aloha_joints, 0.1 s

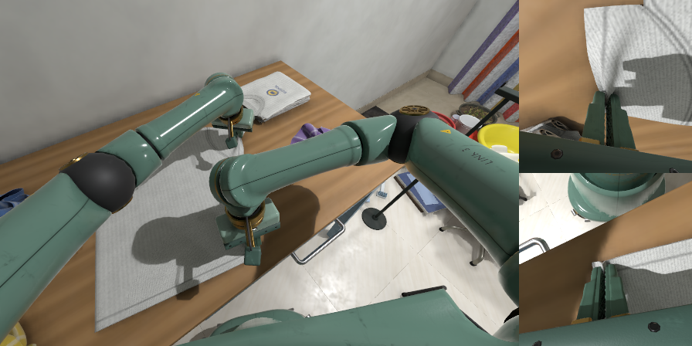R joints 81 16 -96 116 115 -108 122, 304 -23 806, -22 -5 -98, -22 98 0, 3. L joints 77 -4 -68 49 70 -84 55, 660 -30 807, 35 -12 -93, 33 94 0, 4. Torso joints 256. Base. Head -10 55. Camera 171 -13 1280, 57 -10 -82, -17 -98 0
[1.338, -0.072, -1.188, 0.848, 1.217, -1.468, 0.954, 0.04, 1.422, 0.282, -1.672, 2.026, 2.010, -1.878, 2.136, 0.03, 0.256, 0.000, 0.000, 0.000, -0.174, 0.959]

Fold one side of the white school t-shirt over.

[1.338, -0.075, -1.190, 0.838, 1.214, -1.463, 0.949, 0.05, 1.418, 0.282, -1.675, 2.022, 2.007, -1.878, 2.133, 0.04, 0.256, 0.000, 0.000, 0.000, -0.175, 0.959]
